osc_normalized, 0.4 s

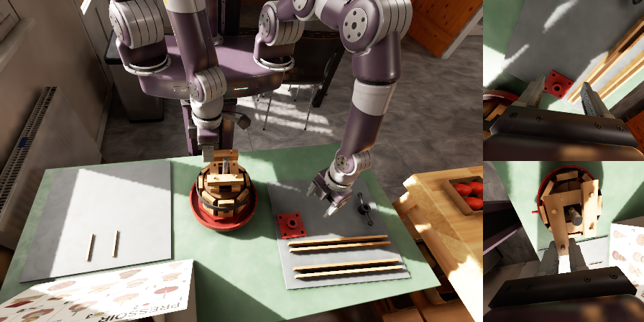R 314 -45 248, 0 -2 -100, 100 -5 0, 23. L 452 281 130, 0 0 -100, 94 33 0, 70. Base. Camera 724 -72 760, -58 18 -80, 18 98 9

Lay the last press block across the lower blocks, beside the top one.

[0.001, 0.058, -0.065, 0.003, -0.001, -0.038, 1.00, 0.001, 0.002, -0.001, 0.000, 0.000, 0.000, -0.49, 0.000, 0.000, 0.000]
